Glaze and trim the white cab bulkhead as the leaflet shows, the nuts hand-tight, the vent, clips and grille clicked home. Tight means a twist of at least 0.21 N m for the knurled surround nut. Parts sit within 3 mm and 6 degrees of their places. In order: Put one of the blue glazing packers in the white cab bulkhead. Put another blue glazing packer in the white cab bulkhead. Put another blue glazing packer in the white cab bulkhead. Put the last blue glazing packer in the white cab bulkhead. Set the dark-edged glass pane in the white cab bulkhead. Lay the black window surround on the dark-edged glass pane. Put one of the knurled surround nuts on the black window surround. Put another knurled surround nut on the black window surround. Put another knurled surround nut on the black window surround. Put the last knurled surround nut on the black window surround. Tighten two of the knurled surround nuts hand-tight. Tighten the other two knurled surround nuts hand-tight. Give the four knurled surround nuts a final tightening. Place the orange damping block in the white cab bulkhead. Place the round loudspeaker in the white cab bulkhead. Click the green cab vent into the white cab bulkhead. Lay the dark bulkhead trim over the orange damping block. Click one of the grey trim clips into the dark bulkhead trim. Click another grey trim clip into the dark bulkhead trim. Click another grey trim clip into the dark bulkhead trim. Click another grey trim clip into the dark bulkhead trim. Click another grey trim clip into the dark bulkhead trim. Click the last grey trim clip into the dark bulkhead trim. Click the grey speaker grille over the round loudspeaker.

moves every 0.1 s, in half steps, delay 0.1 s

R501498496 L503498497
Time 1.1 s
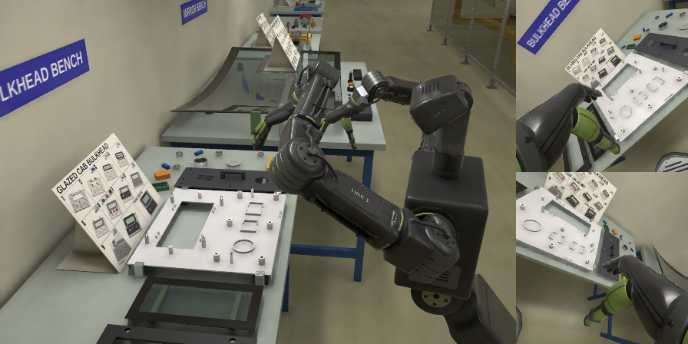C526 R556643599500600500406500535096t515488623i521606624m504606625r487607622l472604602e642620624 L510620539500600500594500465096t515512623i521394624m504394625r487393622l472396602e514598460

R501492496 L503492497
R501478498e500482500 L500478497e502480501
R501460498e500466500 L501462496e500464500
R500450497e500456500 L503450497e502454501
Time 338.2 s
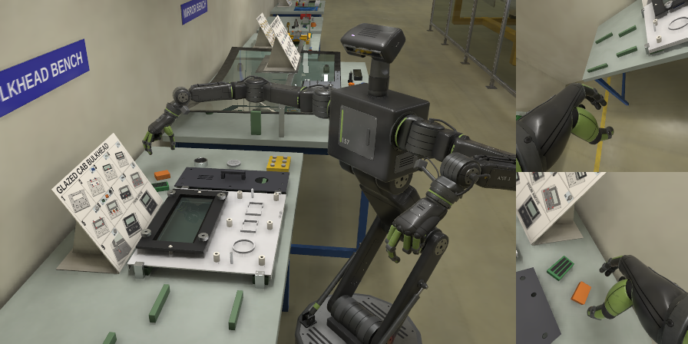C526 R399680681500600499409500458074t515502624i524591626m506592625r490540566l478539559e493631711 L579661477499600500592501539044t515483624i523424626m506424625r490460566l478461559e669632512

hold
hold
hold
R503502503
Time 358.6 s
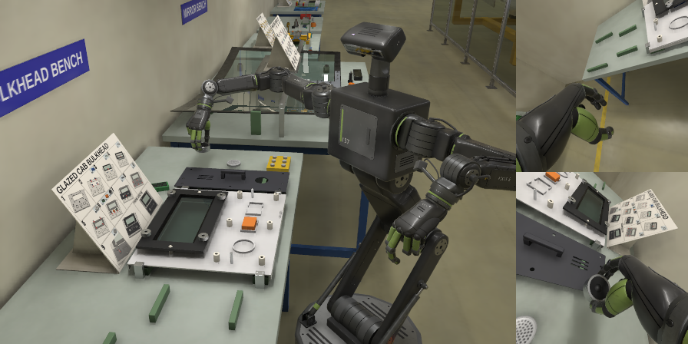C526 R440679686500600501461500408051t515513624i524579625m506579625r490542556l478542551e517626732 L579661476499600500592501539044t515483624i523424626m506424625r490460566l478461559e669631512

R533498394
R533500394
R530502394
R529500396
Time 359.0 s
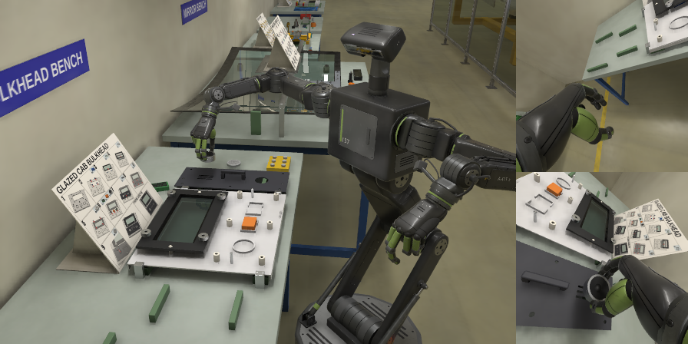C526 R447679663499600500461500408051t515513624i524579625m506579625r490542556l478542551e514627730 L579661476499600500592501539044t515483624i523424626m506424625r490460566l478461559e669631512

R530496397
R533496397
R533496397
R533496397e445510450
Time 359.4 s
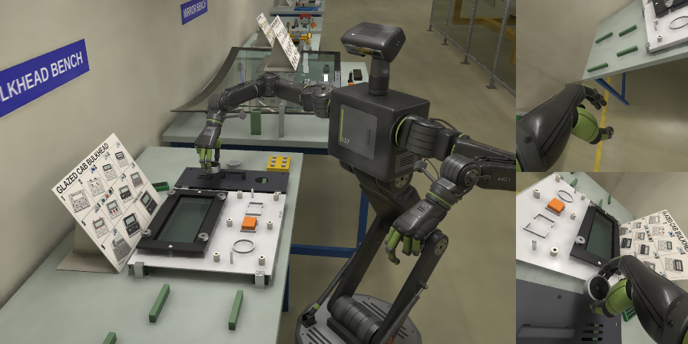C526 R454679640499600500461500408051t515513624i524579625m506579625r490542556l478542551e505630724 L579661476499600500592501539044t515483624i523424626m506424625r490460566l478461559e669631512

R532498395e445508442
R533496397e445510435
R535498398e446506427
R534496400e448506419
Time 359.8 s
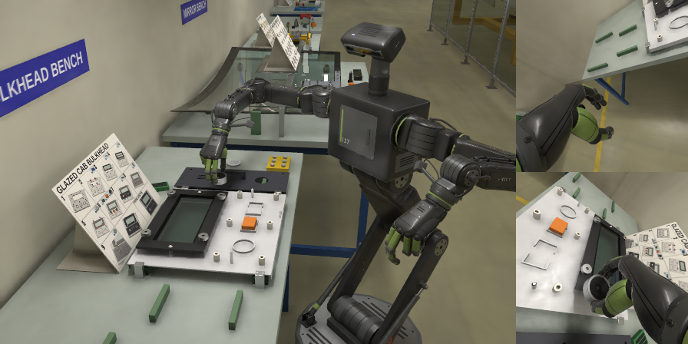C526 R461679617500600500461500408051t515513624i524579625m506579625r490542556l478542551e493632711 L579662476500600500592500539044t515483624i523424626m506424625r490460566l478461559e669631512

R532496398
R535496398
R535496398
R534498400
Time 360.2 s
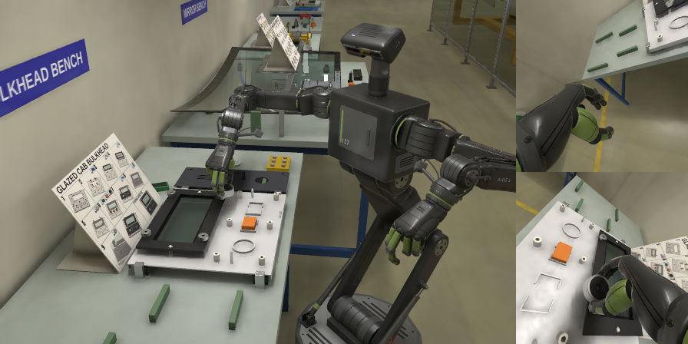C526 R468679594500600500461500408051t515513624i524579625m506579625r490542556l478542551e482634692 L579662476499600500592501539044t515483624i523424626m506424625r490460566l478461559e669632512

R531498400
R531498400e484496399
R531496403
R532496401
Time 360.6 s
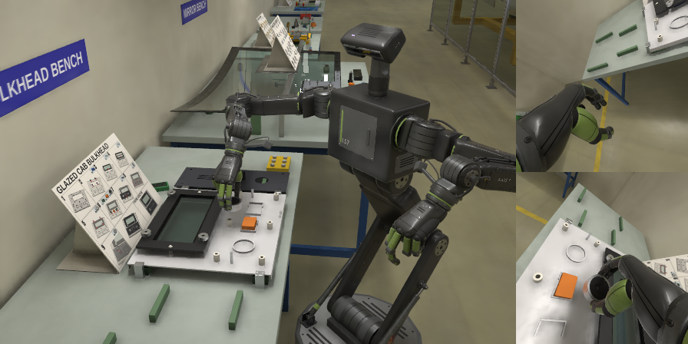C526 R475679571500600501461500408051t515513624i524579625m506579625r490542556l478542551e477635670 L579662476500600500592500539044t515483624i523424626m506424625r490460566l478461559e669632512

R530498397
R527514407
R523540427
R514554456
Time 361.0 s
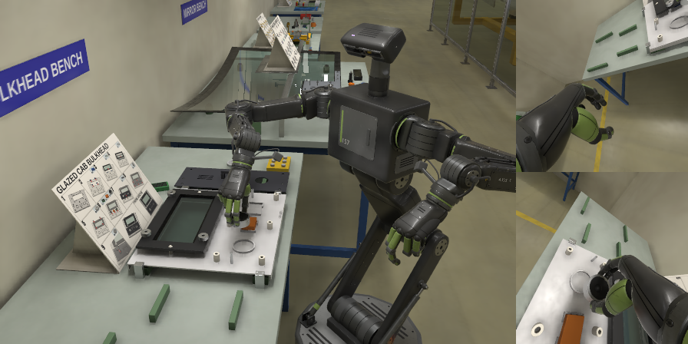C526 R481680549500600501461500408050t515513624i524579625m506579625r490542556l478542551e479636647 L579662476499600500592500539044t515483624i523424626m506424625r490460566l478461559e669632512

R506550484
R502532501e504514495
R499514504e501502498
hold
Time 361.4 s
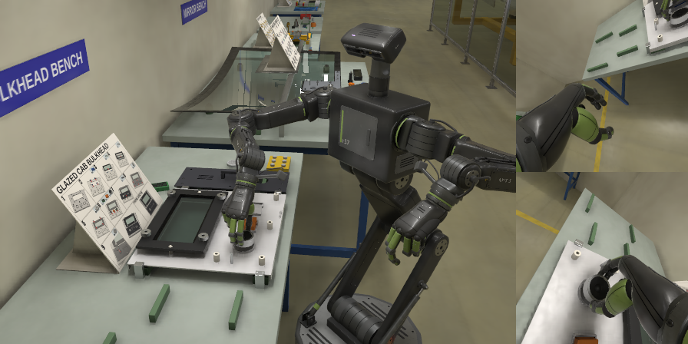C526 R483691542500600501461500408050t515513624i524579625m506579625r490542556l478542551e481641641 L579661476499600500592501539044t515483624i523424626m506424625r490460566l478461559e669631512

hold
hold
hold
hold
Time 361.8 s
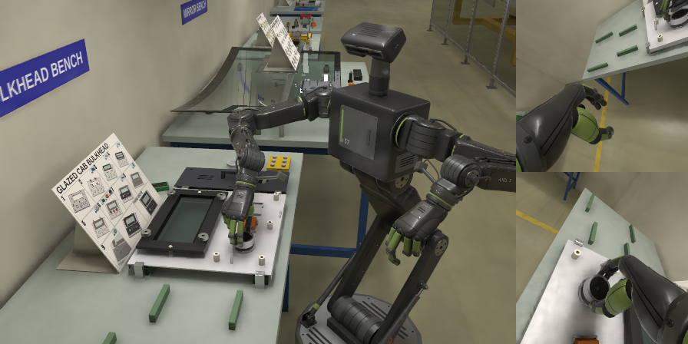C526 R483691542499600500461500408050t515513624i524579625m506579625r490542556l478542551e481641641 L579662476499600500592500539044t515483624i523424626m506424625r490460566l478461559e670631512

hold
hold
R502498504
R502498507
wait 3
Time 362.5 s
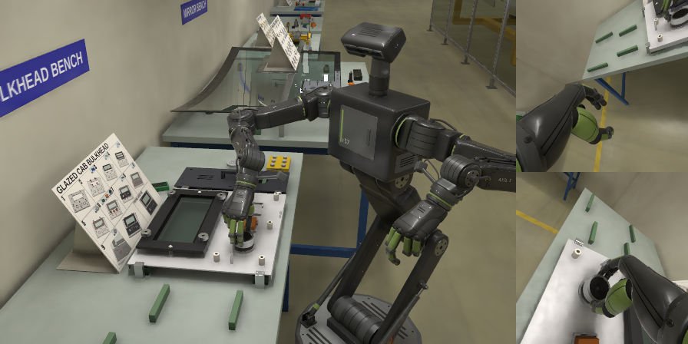C526 R483691543499600500461500408050t515513624i524579625m506579625r490542556l478542551e481641642 L579662476499600500592500539044t515483624i523424626m506424625r490460566l478461559e670631512

R499498504
R500500506
R500502506
R500504503
R500506503
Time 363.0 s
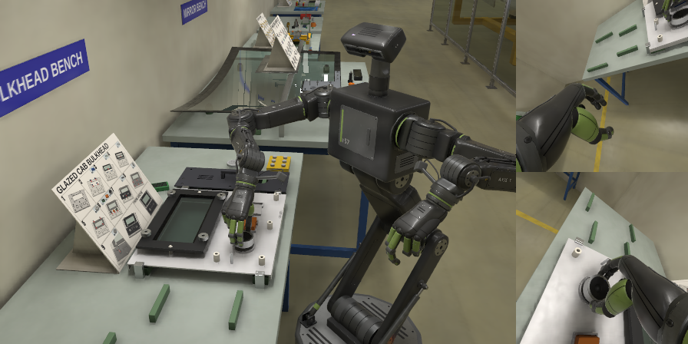C526 R483692543500600500461500408050t515513624i524579625m506579625r490542556l478542551e480642642 L579662476499600500592500539044t515483624i523424626m506424625r490460566l478461559e670631512

R500508503
R500508503
R502508504
R502508504
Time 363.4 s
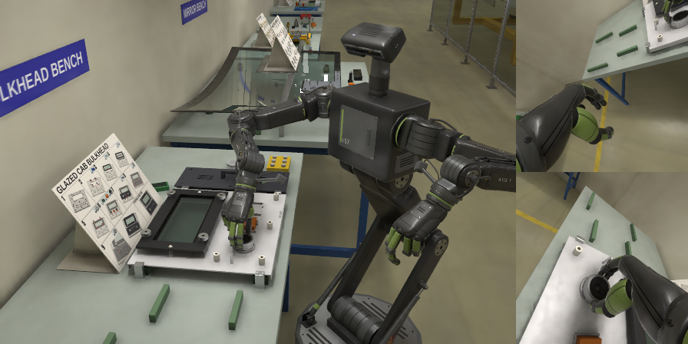C526 R483694543500600500461500408050t515514624i524579625m506579625r490542556l478542551e481643642 L579662476499600500592500539044t515483624i523424626m506424625r490460566l478461559e670631512

R500510506
R499508504
R499506504
hold
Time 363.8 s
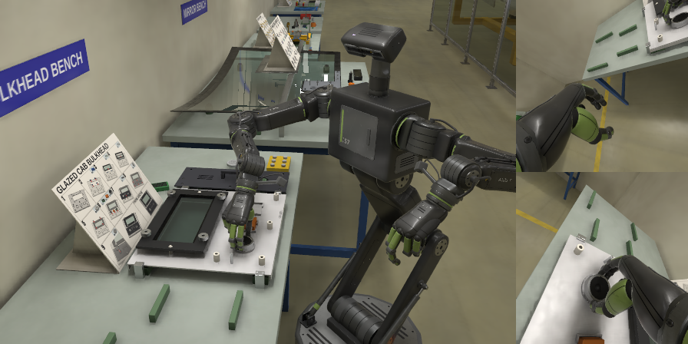C526 R483695543499600500461500408050t515514624i524580625m506579625r490542556l478542551e481644642 L579662476499600500592501539044t515483624i523424626m506424625r490460566l478461559e670631512

hold
hold
R500498503500500500500
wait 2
R500498503
hold
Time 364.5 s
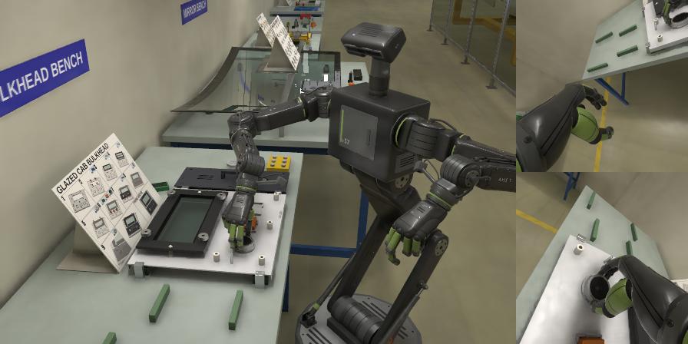C526 R483695543499600500461499408050t515514624i524579625m506579625r490542556l478542551e481644642 L579662476499600500592500539044t515483624i523424626m506424625r490460566l478461559e669631512

hold
hold
Ri498487498m501492499r500501500
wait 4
Rt501517498i499490499m500493499
R500500503t500506500i500496500m500497500
R502504504501500498500t500499500i500501500m500501500
Rt500497500i500503500m500503500
Rt500496500i500505500m500505500
Rt500485500i500515500m500516500r500499502l500499501
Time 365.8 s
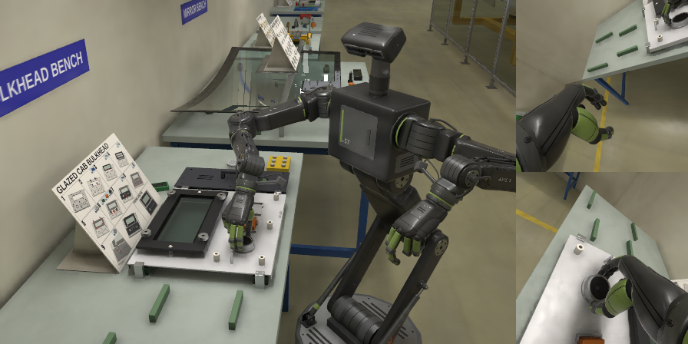C526 R483696543500600500461500408054t515512624i524582625m507581625r490543556l478542551e481644642 L579662476499600500592501539044t515483624i523424626m506424625r490460566l478461559e670631512

Rt500484500i500516500m500523499r500498506l501498505
Rm499517499r500499504l500498504
R500498503t500496500i500503500m499504500r500497504l501499506
Rm500497501r500498504
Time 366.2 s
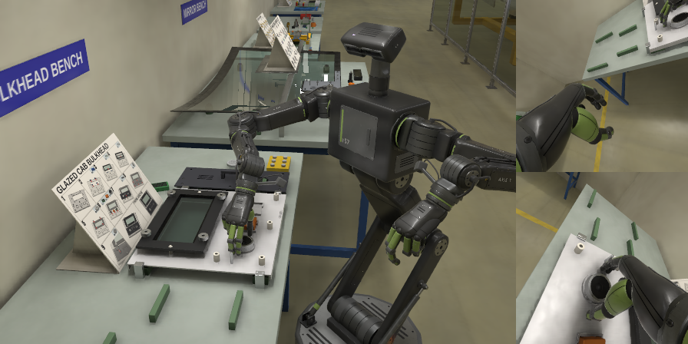C526 R483696543500600500461500408089t515495624i524598626m507601625r490541560l478540555e481644642 L579662476499600500592500539044t515483624i523424626m506424625r490460566l478461559e670631512

Rl501499504
Rl500500502
R500496503r500500502l500500501
R500492503r500501501
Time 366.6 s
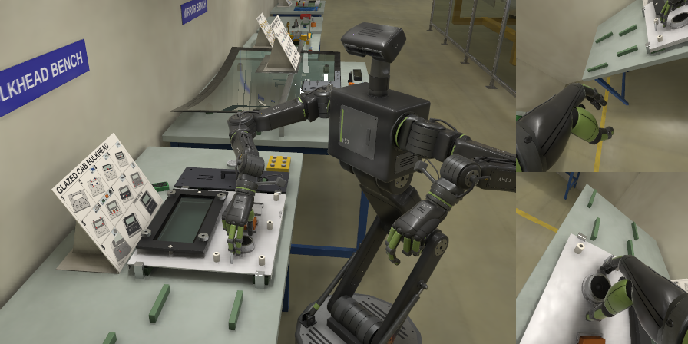C526 R483696544500600500461500408088t515495625i524598626m507599626r490539564l478539559e481644642 L579662476499600500592501539044t515483624i523424626m506424625r490460566l478461559e670631512

R499486502r500501501
R498470506
R492452512
R478444531500504500500
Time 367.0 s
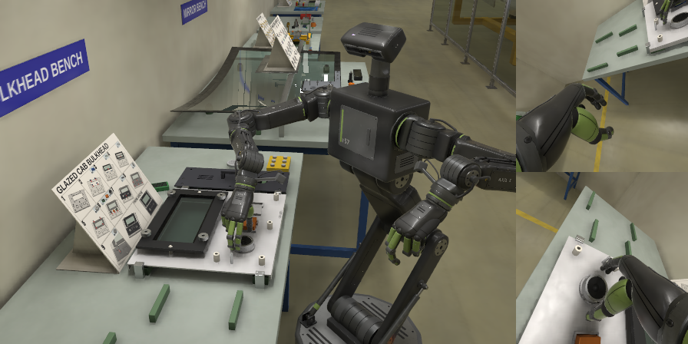C526 R482692544500600500461500408088t515495625i524598626m507598626r490540566l478539560e481643643 L579662476499600500592500539044t515483624i523424626m506424625r490460566l478461559e670631512

R463450552500508500500
R451466569500514500500
R442486580500522500500e490486567
R438496584500522500500
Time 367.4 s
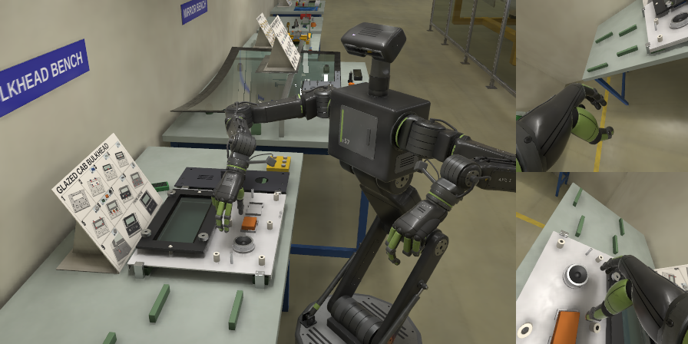C526 R474683556500600500453500412088t515495625i524598626m507599626r490540566l478539560e478638652 L579662476499600500592501539044t515483624i523424626m506424625r490460566l478461559e670631512

R438498584500520500500
R438498587500518500500
R436498590500518500500
R439498590500518500500
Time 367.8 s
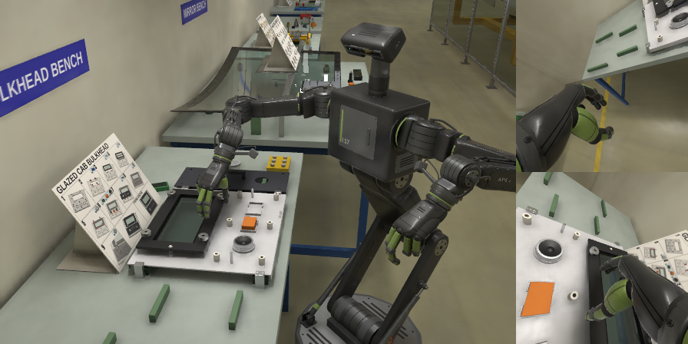C526 R460683574500600500440500420088t515495625i524598626m507599626r490540566l478539560e477637669 L579662476499600500592501539044t515483624i523424626m506424625r490460566l478461559e670631512

R440498588500520500500e511488564
R439498590501520498500
R437498588501518498500
R434500589500518500500
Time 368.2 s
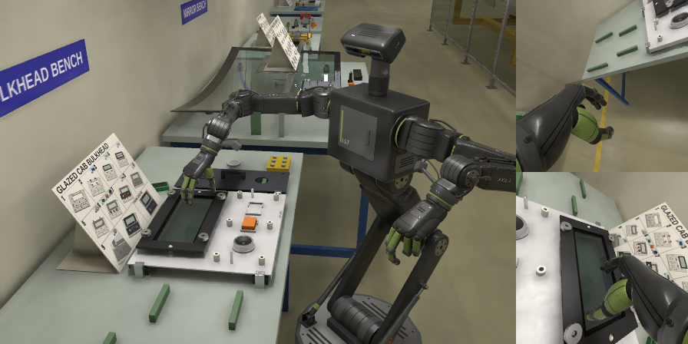C526 R446683593500600500429500429088t515495625i524598626m507599626r490540566l478539560e480636684 L579662476499600500592501539044t515483624i523424626m506424625r490460566l478461559e669632512

R436500590500518500500
R435498591500520500500
R437496588500520500500
R437498586500518500500e514488530
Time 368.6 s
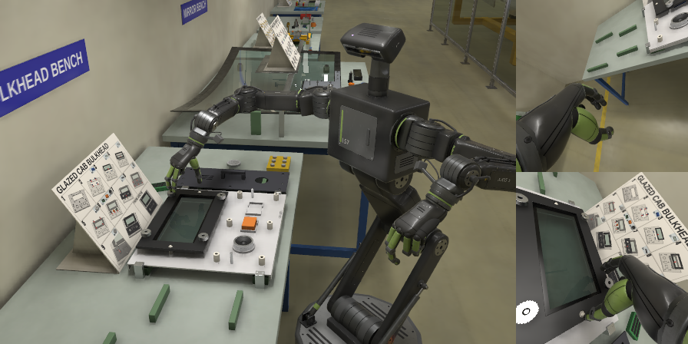C526 R432683613501600500420501440088t515495625i524598626m507599626r490540566l478539560e484636695 L579661476499600500592501539044t515483624i523424626m506424625r490460566l478461559e669632512

R438500584502518501500
R437498586500520503500
R438500584500518500500
R438498587500518500500
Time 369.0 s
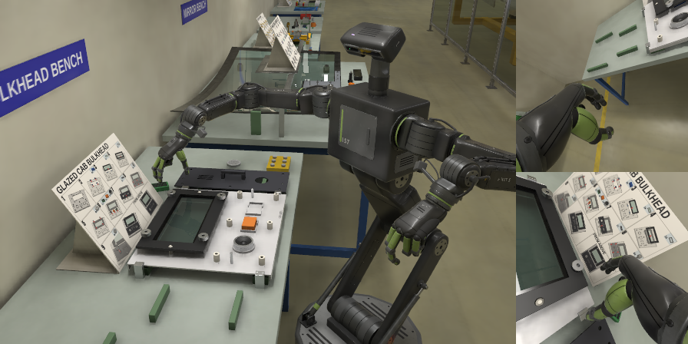C526 R417683631500600500412500453088t515495625i524598626m507599626r490540566l478539560e487634702 L579662476500600500592500539044t515483624i523424626m506424625r490460566l478461559e669631512

R440498585499520502500
R442508582502520501500
R446522578502520501500
R462546557500512500500
